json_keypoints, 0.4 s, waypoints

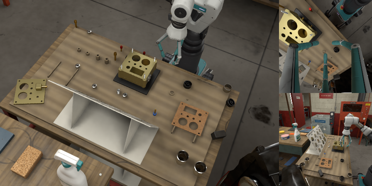R 434 27 159, 0 0 -100, -31 95 0, 54, tips 0 -34 199, 29 17 199, -29 17 199. Base. Camera 1355 322 1250, -51 -24 -83, -51 86 7
{"arm": {"points": [434.2, 27.0, 279.3, 445.9, -8.5, 159.4, 422.6, 62.1, 159.2], "thumb": [0.0, -33.7, 199.3], "index": [29.0, 16.6, 199.1], "middle": [-29.2, 16.7, 199.3]}, "base": [0.0, 0.0, 0.000]}

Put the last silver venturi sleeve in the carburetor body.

{"arm": {"points": [434.5, 26.8, 279.1, 446.1, -8.6, 159.2, 422.9, 61.7, 159.1], "thumb": [0.0, -33.1, 199.2], "index": [28.6, 16.2, 199.0], "middle": [-29.2, 16.8, 199.3]}, "base": [-41.0, 112.9, -0.002]}
